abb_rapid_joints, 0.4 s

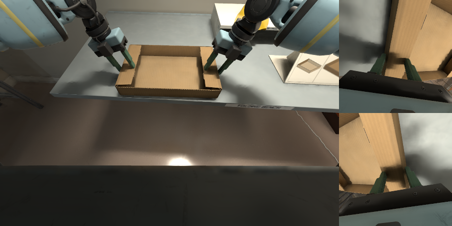R joints 126 38 -89 84 103 -80 48, 598 -174 62, 1 29 -96, -4 -96 -29, 52. L joints 128 36 -92 78 -74 80 -141, 612 176 62, -1 -30 -95, -4 -95 30, 52. Torso joints 303. Base. Head 0 60. Camera 211 0 386, 50 0 -87, 0 -100 0
T_ROB_R: MoveAbsJ [125.5,38.1,-88.7,84.1,102.6,-79.9,47.6], vmax, fine, tool0;
T_ROB_R: g_MoveTo 51.7;
T_ROB_L: MoveAbsJ [127.5,35.9,-92.1,78.2,-73.7,79.7,-141.5], vmax, fine, tool0;
T_ROB_L: g_MoveTo 51.6;
Set_torso [302.7];
Set_base [0.0,0.0,0.0];
Set_head [0.1,60.3];

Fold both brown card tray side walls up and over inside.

T_ROB_R: MoveAbsJ [126.7,34.3,-92.2,83.1,97.7,-83.3,51.0], vmax, fine, tool0;
T_ROB_R: g_MoveTo 40.3;
T_ROB_L: MoveAbsJ [128.8,32.0,-96.1,77.6,-79.0,82.3,-137.6], vmax, fine, tool0;
T_ROB_L: g_MoveTo 40.6;
Set_base [0.1,0.0,0.0];
